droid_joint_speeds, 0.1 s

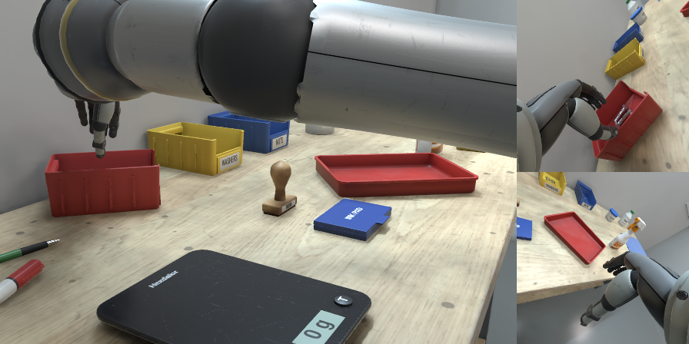R joints 133 20 -75 126 -105 108 -80, 534 24 171, 0 0 -100, 100 0 0, 81, tips 13 -10 103, 18 89 104, 3 89 105, -11 90 102, -24 88 86. L joints -29 108 51 52 137 -45 -52, 720 632 112, 29 4 -96, -94 21 -27, 44, tips 13 -11 104, 18 -67 105, 3 -67 105, -10 -68 102, -23 -70 92. Torso joints 139. Camera -37 602 277, 93 -24 -28, -25 -97 1

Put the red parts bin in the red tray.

[0.00, 0.00, -0.01, -0.01, -0.01, 0.00, -0.01, 0.00, 0.000, 0.000, 0.000, 0.000, 0.000, 0.000, 0.000, 0.000, 0.000, 0.000, 0.000, 0.000, 0.000, 0.000, 0.000, -0.17, -0.01, 0.03, 0.00, 0.12, 0.11, -0.11, 0.55, 0.000, -0.030, 0.000, 0.000, 0.030, 0.000, 0.000, 0.030, 0.000, 0.000, 0.030, 0.000, 0.000, 0.020, 0.000, 0.000]
